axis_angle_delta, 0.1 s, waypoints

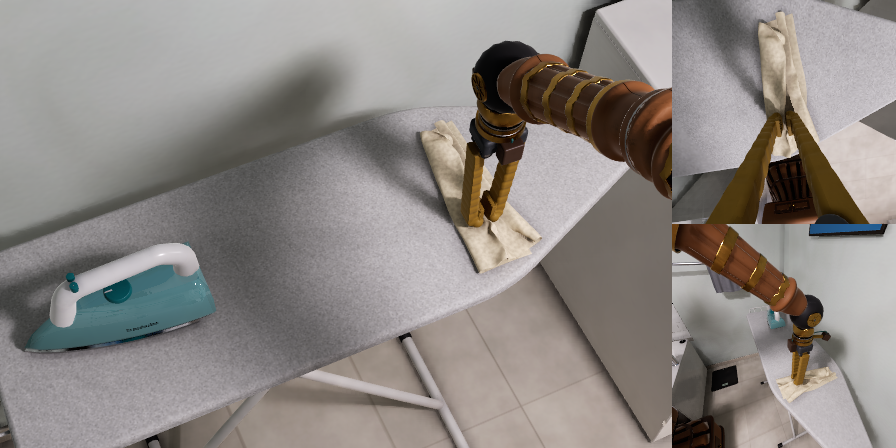R 820 -28 921, 0 0 -100, -4 -100 0, 6. Camera 59 565 2385, 48 -22 -85, -41 -91 0

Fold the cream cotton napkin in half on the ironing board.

position: 0.2 3.8 1.5; rotation: 0.25 -0.51 0.82 0.7; gripper: 0.7
